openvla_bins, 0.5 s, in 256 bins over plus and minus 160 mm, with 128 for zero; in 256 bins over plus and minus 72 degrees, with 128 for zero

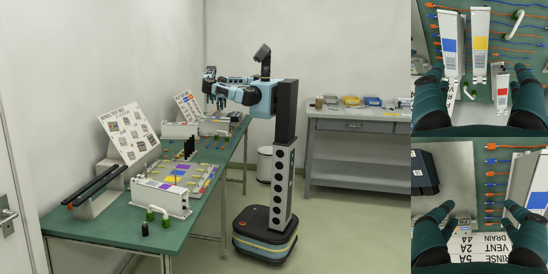R 133 -247 2662, 1 96 29, -29 28 -92, 81, tips 19 -49 131, 19 49 131, -19 49 131, -19 -49 131. L 45 -276 2408, 1 96 30, -19 29 -94, 112, tips 19 66 131, 19 -66 131, -19 -66 131, -19 66 131. Base. Camera 725, -1 -95 -30

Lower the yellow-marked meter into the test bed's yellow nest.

128 128 128 128 128 128 187 128 128 128 128 128 128 128 128 128 128 128 128 129 189 145 128 128 128 191 128 116 128 128 141 129 128 141 129 128 115 129 128 128 128
